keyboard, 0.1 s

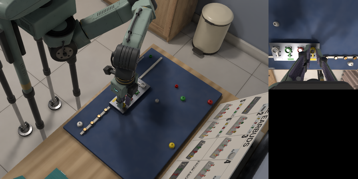R 33 949 603, 0 100 0, -63 0 -78, 17. Base. Camera 1006, 6 82 57, 100 -8 0

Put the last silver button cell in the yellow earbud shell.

-
